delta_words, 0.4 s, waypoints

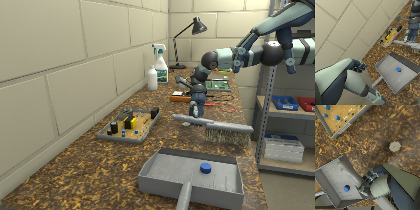R 126 314 688, -10 16 -98, -5 99 17, 16, tips 12 24 104, 19 52 105, 4 54 105, -10 56 103. L 205 82 419, -1 100 1, 96 1 -27, 81, tips 13 10 103, 18 -89 104, 3 -89 105, -11 -90 102. Camera 394, -1 35 94, 100 2 0

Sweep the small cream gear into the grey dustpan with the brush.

R right 2 tipaway 0 close 15t507538479i497478489m500489495r500491497 L right 0 tipaway 0
